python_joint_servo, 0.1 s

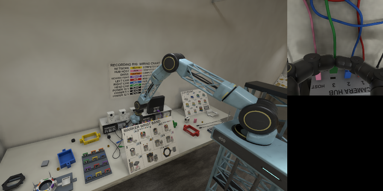R joints 69 65 1 86 5 16 -74, 370 -727 845, 12 -19 -97, 99 2 12, 0, tips 0 -12 158, 30 99 174, 0 8 160, -30 99 174. Torso joints 692. Base. Camera 783 259 1636, -42 -82 -39, -90 43 5
arm.servo_j([1.196, 1.141, 0.020, 1.507, 0.094, 0.271, -1.287])
arm.gripper.move(0.000)
arm.move_thumb(0.000, -0.012, 0.158)
arm.move_index(0.030, 0.099, 0.174)
arm.move_middle(0.000, 0.008, 0.160)
arm.move_ring(-0.030, 0.099, 0.174)
torso.move(0.692)
base.move(0.000, 0.000, 0.000)

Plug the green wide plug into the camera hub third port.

arm.servo_j([1.180, 1.164, 0.000, 1.481, 0.080, 0.241, -1.289])
arm.move_thumb(0.000, -0.007, 0.155)
arm.move_index(0.030, 0.096, 0.176)
arm.move_middle(0.000, 0.001, 0.156)
arm.move_ring(-0.030, 0.096, 0.175)
